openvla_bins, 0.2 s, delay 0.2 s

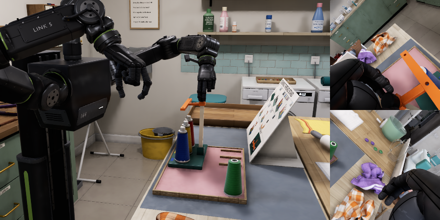R -78 -38 769, -2 98 18, 97 6 -25, 34, tips 13 16 104, 20 63 106, 5 63 105, -8 34 55, -18 33 50. L 135 -48 1197, 0 96 27, 14 -27 95, 21, tips 14 -22 104, 21 -55 105, 5 -57 106, -8 -34 49, -18 -34 44. Base. Camera 500, 0 -97 -25

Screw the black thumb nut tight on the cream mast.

128 128 128 128 128 128 107 128 128 128 128 128 128 128 128 128 128 128 128 128 128 128 128 128 128 130 46 107 113 128 128 128 127 128 128 128 128 128 127 127 130 128 128 128 128 128 128
